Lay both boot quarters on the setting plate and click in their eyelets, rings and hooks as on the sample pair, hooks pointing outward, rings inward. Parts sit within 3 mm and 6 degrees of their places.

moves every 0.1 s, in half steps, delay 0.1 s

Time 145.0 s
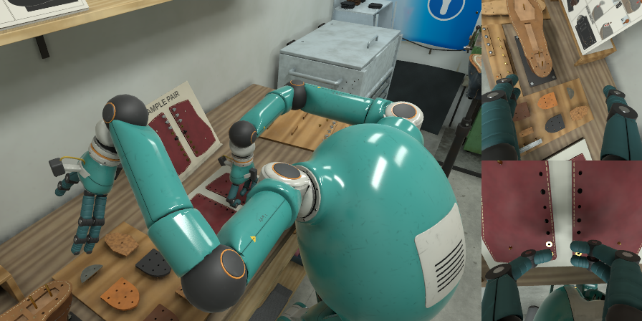C536 R503680454499600500555501584024t500478630i512519631m488520631e544623516 L421619372446582481444481580126t500575645i512426647m488426647e492606329

R562500603
R564502604
R565502606
R564500604e600494572
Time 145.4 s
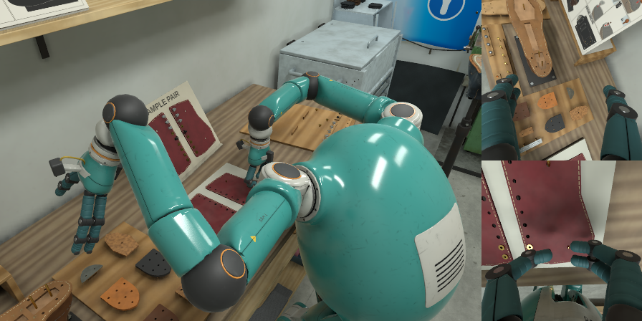C536 R516680475499600499555501583024t500478630i512520631m488520631e561624536 L421619372446582481444481581126t500575645i512426647m488426647e492606329

R564498604
R564500604
R565500606
R565500606
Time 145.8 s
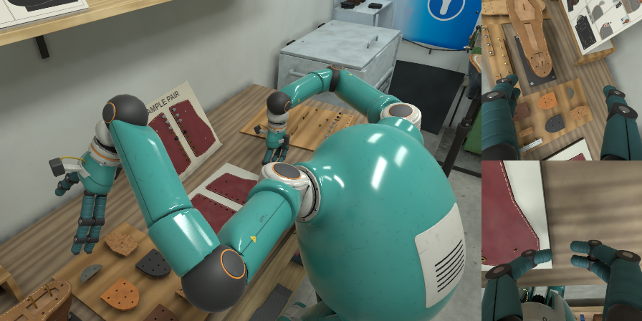C536 R530680498499600500555501584024t500478630i512520631m488520631e585623550 L421619372446582481444481581126t500575645i512426647m488426647e492606329

R563498606
R563498606
R562498603e610482502
R561500605
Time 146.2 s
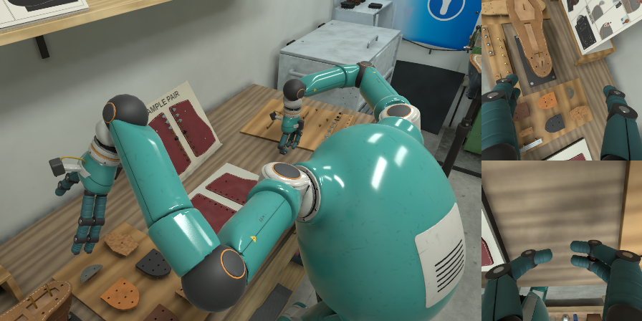C536 R544680521499600499555501584024t500478630i512520631m488520631e611623555 L421619372446582481444481581126t500575645i512426647m488426647e492606329

R561500607
R559502606
R559500606
R563500608
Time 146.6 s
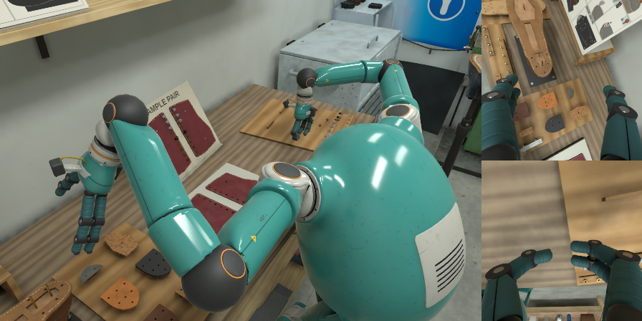C536 R558680544499600499555501584024t500478630i512520631m488520631e632620553 L421619372446582481444481581126t500575645i512426647m488426647e492606329

R565500608
R565502606
R562502603
R555510591e517494490
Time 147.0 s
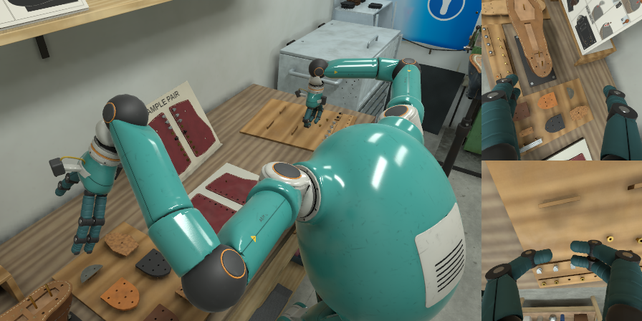C536 R574680570499600499555501584024t500478630i512520631m488520631e645618549 L421619372446582481444481581126t500575645i512426647m488426647e492606329

R545520573
R529528550
R518532530
R507528512
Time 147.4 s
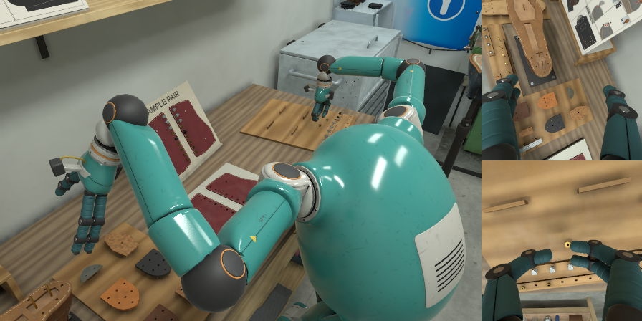C536 R582684584499600499555501584024t500478630i512520631m488520631e647618548 L421619372446582481444481581126t500575645i512426647m488426647e492606329

R501520502
R500512500
R500508500
hold
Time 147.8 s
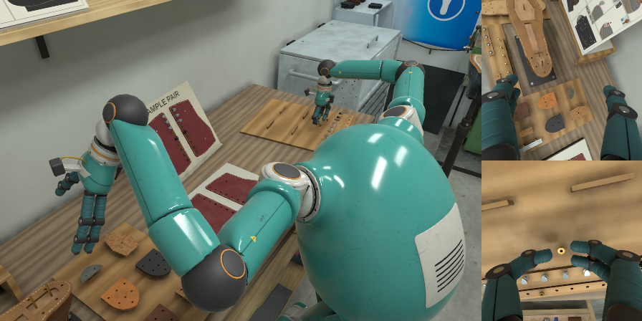C536 R583688586500600500555501584024t500478630i512520631m488520631e647620548 L421619372446582481444481580126t500575645i512426647m488426647e492606329

hold
hold
R501506498t500502500i500499500m500499500
R501514498t500504499i500498499m500498499
R500516500t500504500i500497500m500497500
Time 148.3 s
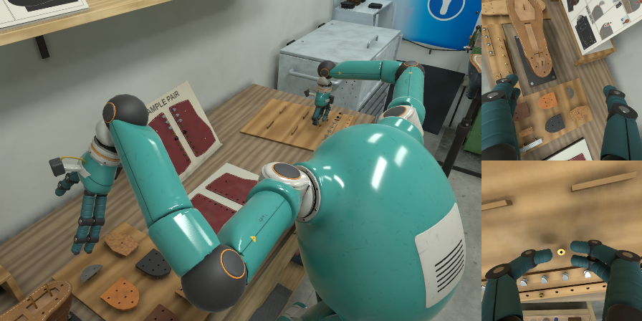C536 R583690585500600500555500584023t500479630i512519631m488520631e647620548 L421619372446582481444482580126t500575645i512426647m488426647e492606329

R500512500t500501500i500499500m500499500
R500506500t500502499i500498499m500498499
R500504500t500499500i500499500m500499500
Rt500501499i500498499m500498499
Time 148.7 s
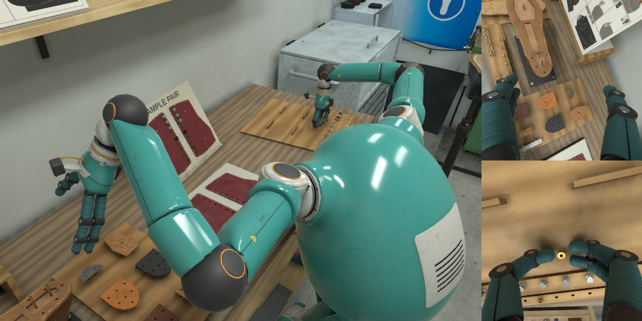C536 R583692585500600500555501584018t500482629i512517630m488518630e647621549 L421619372446582481444482581126t500575645i512426647m488426647e492606329

Rt500499500i500500501m500500501
Rt500502500i500499500m500499500
Rt500500501m500500501
Rt500502499i500498499m500498499
Rt500499500i500500501m500500501
Rt500502500i500499500m500499500
Rt500503499i500498499m500498499
Rt500503501i500496500m500496500
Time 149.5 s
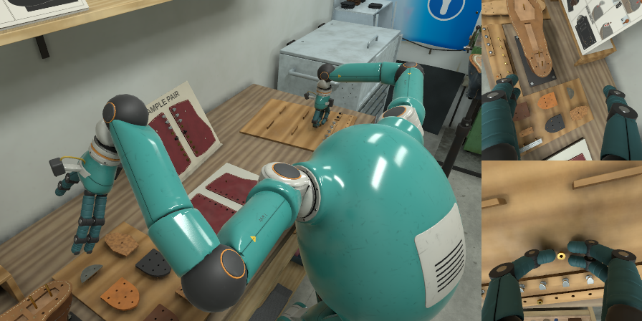C536 R583692585500600500555500584015t500484629i512515630m488516631e646621549 L421619372446582481444482580126t500575645i512426647m488426647e492606329

Rt500504501i500496500m500495500
Ri500496501
Rt500503500i500495500m500495500
Rt500504500i500495500m500495500
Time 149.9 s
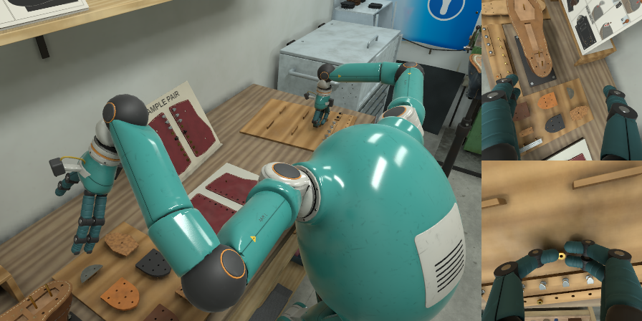C536 R583692585500600500555500584006t500488630i512511631m488511630e646621549 L421619372446582481444482580126t500575645i512426647m488426647e492606329

Rt500504500i500495500m500495500
Rt500499500i500495500m500500501
Rt500500498i500500499m500498498
Rt500501498m500498498
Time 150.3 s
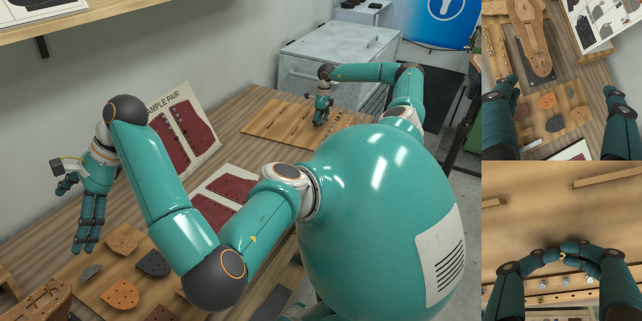C536 R583692585500600500555500584001t500489630i512505631m488509631e646621549 L421619372446582481444481580126t500575645i512426647m488426647e492606329

R500500500t500503499i500500499m500497499
R500494500
R498488499
R498486499
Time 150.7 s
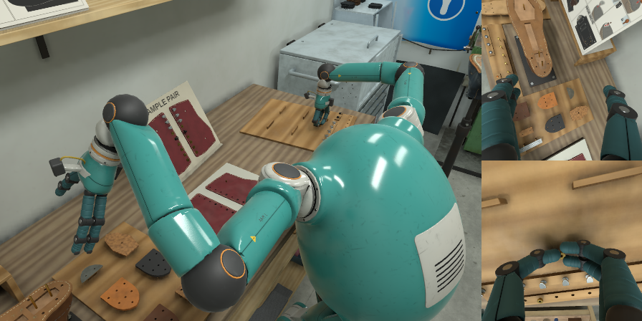C536 R583691585500600500555500584001t500490630i512506629m488509631e647621548 L421619372446582481444482580126t500575645i512426647m488426647e492606329

R500486500m500497498
R502488501
R500492500
R500496500
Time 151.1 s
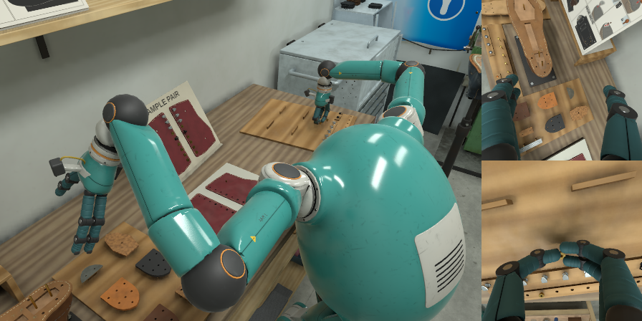C536 R583688585500600500555500584000t500490630i512505629m488509631e647620548 L421619372446582481444481580126t500575645i512426647m488426647e492606329

hold
hold
R500482500
R499464498
R493460488
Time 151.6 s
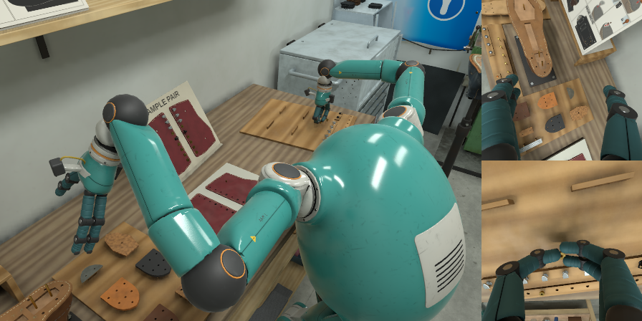C536 R583687585500600500555500584000t500490630i512505629m488509631e647619548 L421619372446582481444482581126t500575645i512426647m488426647e492606329

R483468472
R467482447
R451492425
R439496408e474500511
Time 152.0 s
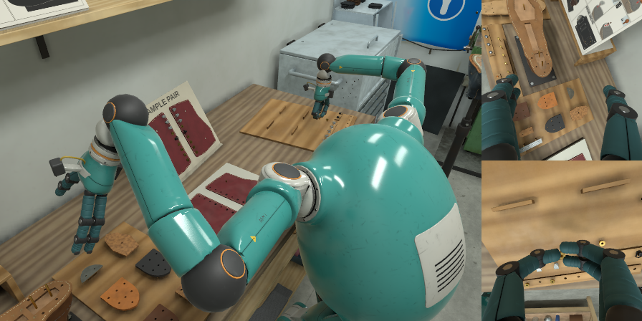C536 R579680579499600500555500584000t500490630i512505629m488509631e647617548 L421619372446582481444482580126t500575645i512426647m488426647e492606329

R435498400e465500515
R432502395e453504518
R431504393
R432500397
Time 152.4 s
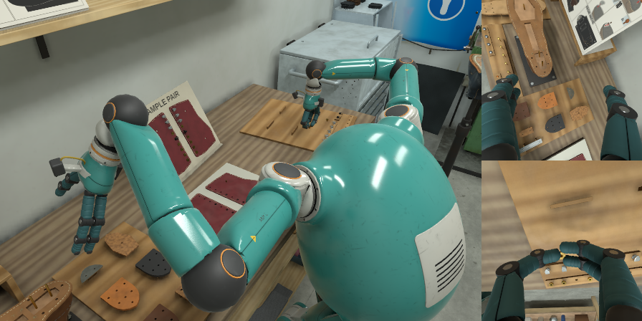C536 R565680558500600500555500584000t500490630i512505629m488509631e639618551 L421619372446582481444482580126t500575645i512426647m488426647e492606329

R434498398
R434500396
R432500395
R432500397e392506500
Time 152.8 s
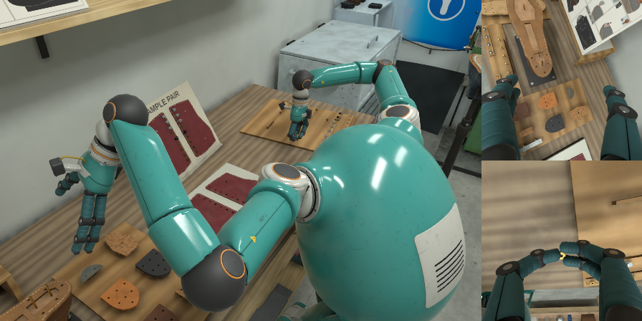C536 R550680535500600500555500584000t500490630i512505629m488509631e622621555 L421619372446582481444482580126t500575645i512426647m488426647e492607330

R432500395e388502493
R430498395
R432502395
R430498395
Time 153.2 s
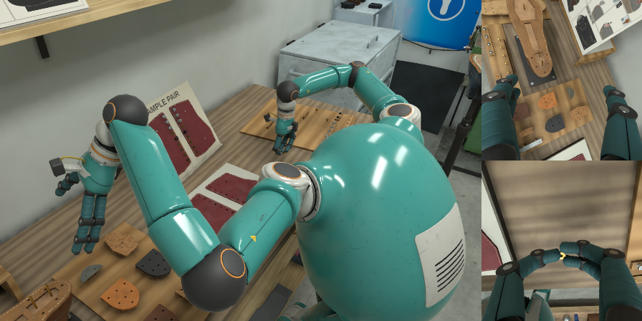C536 R534680510500600500555500584000t500490630i512505629m488509631e591623552 L421619372446582481444482580126t500575645i512426647m488426647e492606329

R434500396
R434500398
R431500399
R430500397e404492429
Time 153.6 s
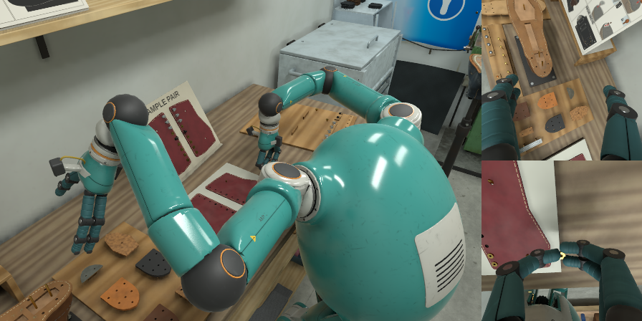C536 R519680487500600500555500584000t500490630i512505629m488509631e566624540 L421619372446582481444482580126t500575645i512426647m488426647e492606329

R434502398
R444508411
R454514429
R468522453
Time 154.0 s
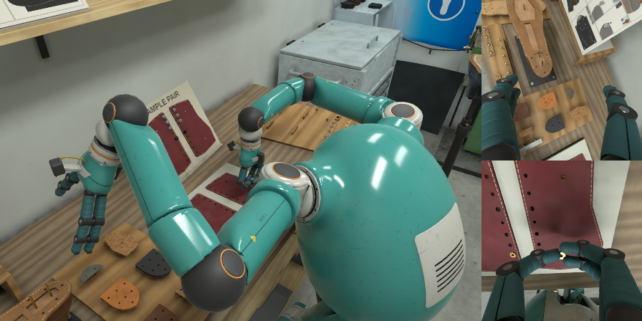C536 R505681467500600500555500584000t500490630i512505629m488509631e550624524 L421619372446582481444482580126t500575645i512426647m488426647e492606329

R481530472
R493528488
R499520498
R502512501
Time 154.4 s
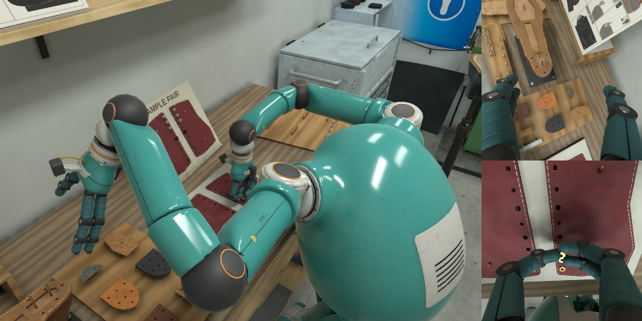C536 R502686461500600500555500584000t500490630i512505629m488509631e547626520 L421619372446582481444482581126t500575645i512426647m488426647e492606329

R502508501
hold
hold
hold
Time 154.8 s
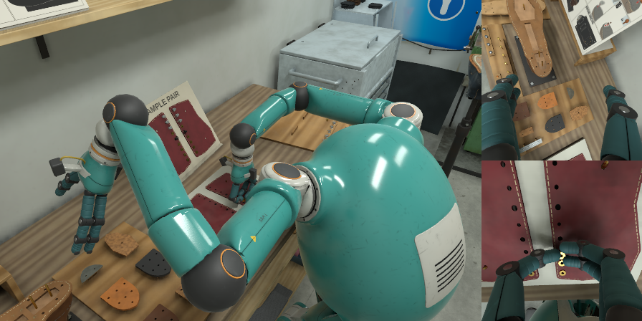C536 R502688461500600500555500584000t500490630i512505629m488509631e547627521 L421619372446582481444481580126t500575645i512426647m488426647e492606329

R500502500500498500500m500496497
R500506500i500499500
R500506500t500503499
R500504500m500496498
R500504500
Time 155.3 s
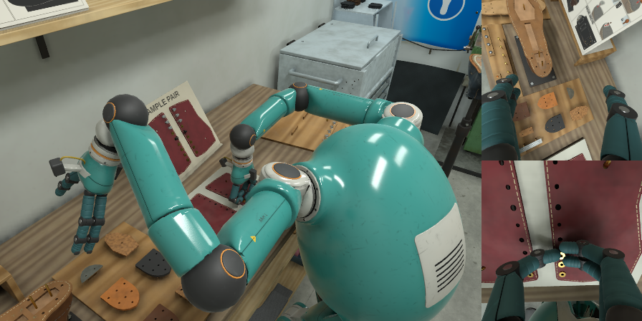C536 R502689461500600500554500584000t500490630i512505629m488508630e547628521 L421619372446582481444481580126t500575645i512426647m488426647e492606329

R500504500
R500504500
hold
hold
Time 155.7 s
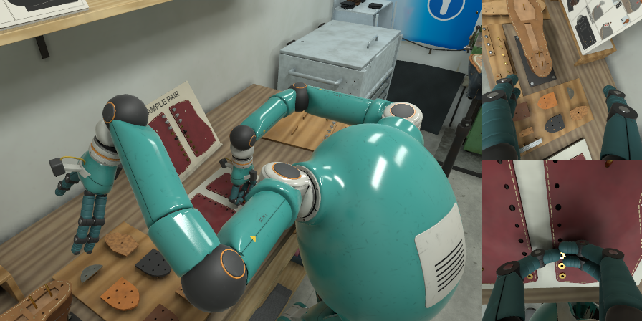C536 R502690461500600500554500584000t500490630i512505629m488509631e547628521 L421619372446582481444482580126t500575645i512426647m488426647e492606329

hold
R500502500
R500504500t500502499m500497498
Rt500501500m500499500
Rt500499500i500501500m500501500
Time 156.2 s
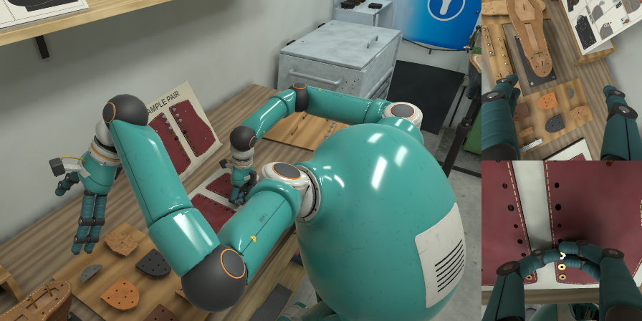C536 R502690461500600500554500584000t500490630i512505629m488509631e547629521 L421619372446582481444482580126t500575645i512426647m488426647e492606329

Rt500497500i500503500m500502500
Rt500496500i500504500m500504500
Rt500495500i500505500m500505500
Rt500496500i500507501
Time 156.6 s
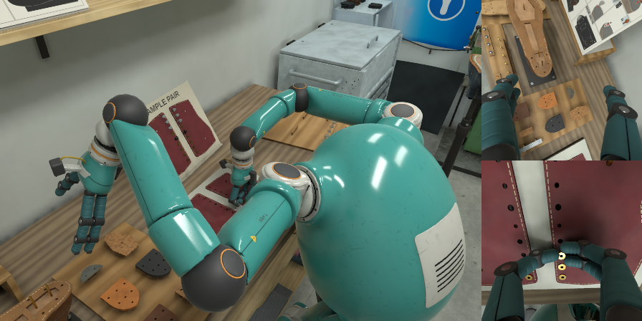C536 R502690461500600500554500584005t500487630i512507629m488511631e547629521 L421619372446582481444482580126t500575645i512426647m488426647e492606329

Ri500506501
hold
hold
hold
R502498501
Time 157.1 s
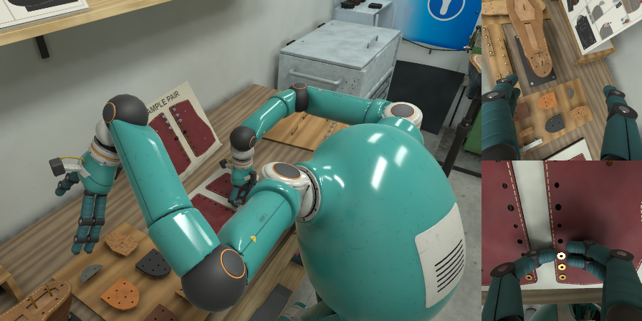C536 R502690461500600500554500584013t500484630i512514630m488514631e547629521 L421619372446582481444482580126t500575645i512426647m488426647e492606329

Rt500506500i500496501m500496500
R500498500m500495500
Rt500506500i500495500m500495500
Rt500499500i500494500m500495500
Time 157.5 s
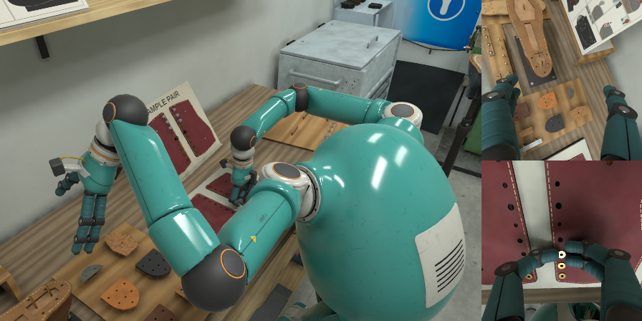C536 R502690461499600500554501584006t500488630i512511631m488511631e547629521 L421619372446582481444482580126t500575645i512426647m488426647e492606329

Rt500499499i500494500m500497500
Rt500501498i500500499m500499499
Rt500504497i500500498m500499498
R500500500t500505497i500500498m500498498
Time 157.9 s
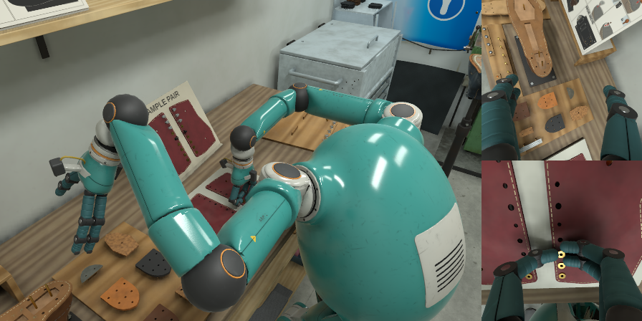C536 R502690461500600500554500584003t500487630i512507630m488509631e547628521 L421619372446582481444482581126t500575645i512426647m488426647e492606329

hold
R499504502
R499508502t500504498
R502510501
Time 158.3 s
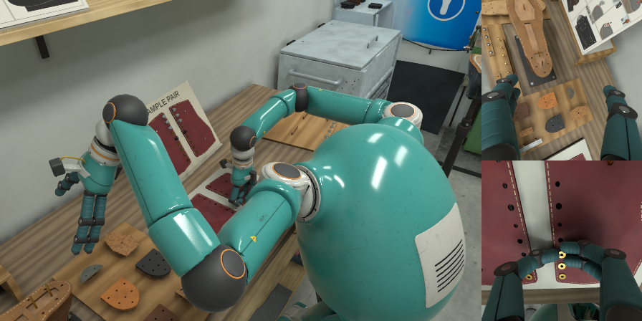C536 R502690461499600500554501584003t500488629i512506629m488510631e547629521 L421619372446582481444481580126t500575645i512426647m488426647e492606329

R501514502
hold
R501512502
hold
R501510502
R501504502
R501498502
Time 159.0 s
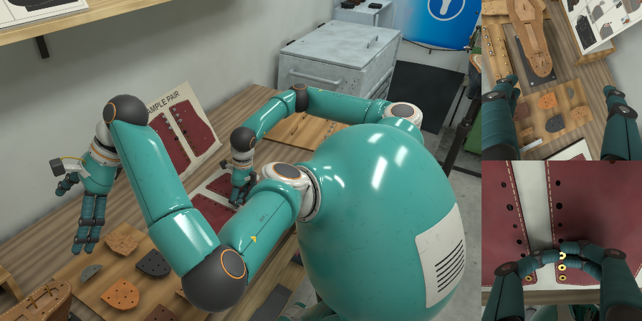C536 R502691461499600500554501584001t500489628i512506629m488509629e547629521 L421619372446582481444482580126t500575645i512426647m488426647e492606329

R501494502
R501492502
R501492502
hold
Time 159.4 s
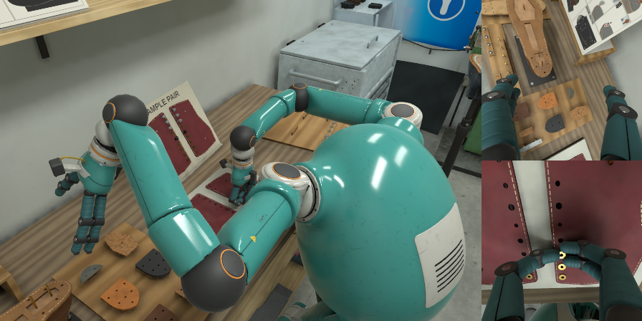C536 R502689461500600500554501584001t500489629i512506629m488509631e547629521 L421619372446582481444481580126t500575645i512426647m488426647e492606329

R499498502
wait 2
R502502501
R502504501
R501504502
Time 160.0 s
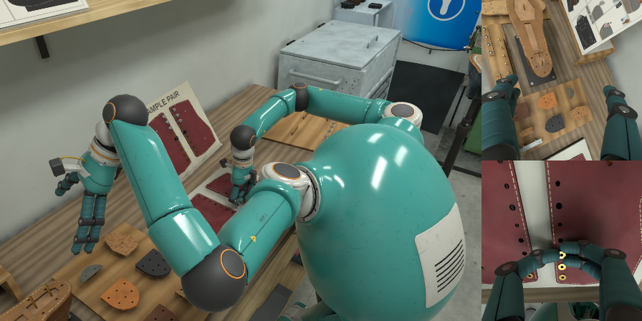C536 R502689461499600500554501584001t500489629i512506629m488509631e547628521 L421619372446582481444481580126t500575645i512426647m488426647e492606329

R499504502
Rt500501500m500499500
Rt500499500i500501500m500501500
Rt500498500i500502500m500503500
Rt500496500i500504500m500504500
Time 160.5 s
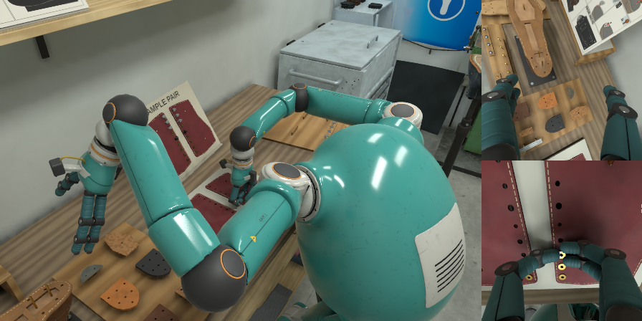C536 R502690461500600500554500584001t500489629i512506629m488508631e547629521 L421619372446582481444481580126t500575645i512426647m488426647e492606329

Rt500495500i500505500m500506500
Rt500491502i500508501m500510501
Rt500495500i500507501m500507500
Rt500498500i500505501m500504500
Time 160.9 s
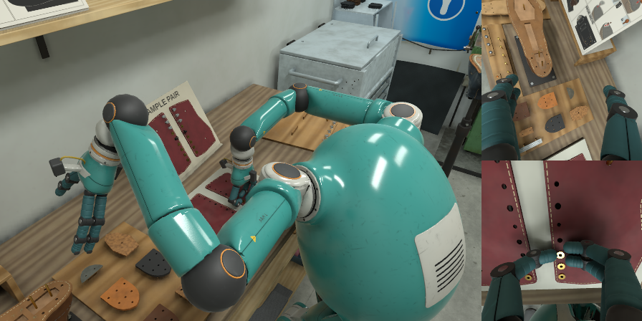C536 R502690462500600500554500584014t500482630i512513629m488515631e548629521 L421619372446582481444482581126t500575645i512426647m488426647e492606329

Rm500501500
hold
R500494500
R500486500
